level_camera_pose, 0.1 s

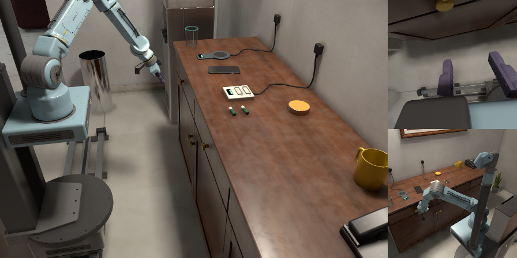R -159 730 1512, 49 86 11, 19 2 -98, 50. Base. Camera 815, 0 57 82, 100 -1 0
R460683628549586511519502402050 B500500500

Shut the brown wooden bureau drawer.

R456677627549586511519501402060
